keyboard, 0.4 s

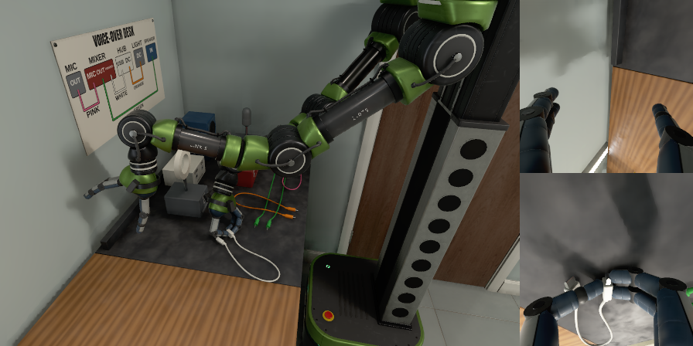R -81 687 708, 16 98 -13, 63 0 78, 6, tips 0 -11 128, 12 12 129, -12 12 131. L -349 509 603, -63 78 -5, 77 61 -21, 126, tips 0 75 145, 12 -74 147, -12 -74 147. Base. Camera 688, 1 54 84, 100 -2 0

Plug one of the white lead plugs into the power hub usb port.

R> r23 x6 thumb 0 -2 2 index 0 1 0
